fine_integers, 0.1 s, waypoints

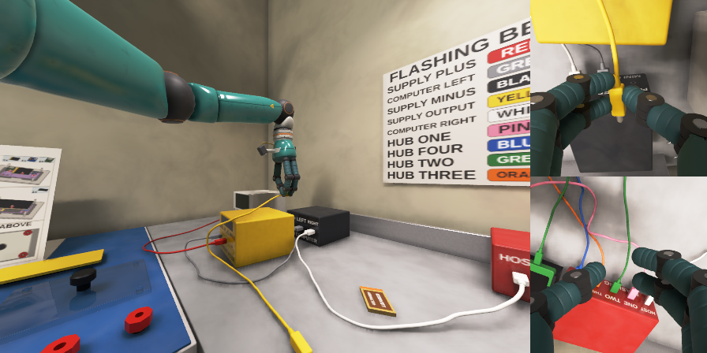R 448 -194 214, 0 0 -100, -21 98 0, 21, tips 0 -19 146, 12 19 147, -12 19 147. L 627 312 148, 0 -4 -100, 46 89 -4, 5, tips 0 11 144, 12 -11 146, -12 -12 146. Base. Head 36 0. Camera 172 53 191, 81 59 0, 59 -81 0
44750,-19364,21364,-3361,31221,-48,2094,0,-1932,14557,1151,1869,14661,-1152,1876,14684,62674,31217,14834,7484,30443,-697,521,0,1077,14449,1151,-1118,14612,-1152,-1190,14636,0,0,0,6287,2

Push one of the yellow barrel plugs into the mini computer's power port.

44739,-19360,21370,-3358,31223,-47,2150,0,-1928,14563,1152,1840,14699,-1151,1835,14686,63220,32482,13318,7330,30663,-821,0,0,-31,13954,1152,-315,14237,-1151,-314,14239,-11,24,4,6269,2
